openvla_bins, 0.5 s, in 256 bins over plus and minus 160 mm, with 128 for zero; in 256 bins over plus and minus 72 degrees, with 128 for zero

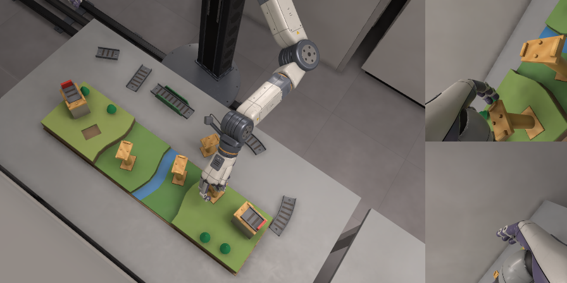R -348 -432 1110, 40 86 -31, -91 41 -3, 96, tips 15 -12 123, 21 106 124, 4 106 125, -13 107 122, -28 104 102. L 12 137 1190, 14 62 77, 70 -62 37, 78, tips 15 1 125, 24 -92 125, 6 -92 126, -10 -40 59, -22 -39 54. Base. Camera 2033, 8 -41 -91

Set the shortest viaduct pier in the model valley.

128 128 128 128 128 128 255 128 128 128 128 128 128 128 128 128 128 128 128 128 128 128 128 103 118 127 127 134 209 128 127 128 128 128 128 128 128 128 128 128 130 128 128 129 128 128 128
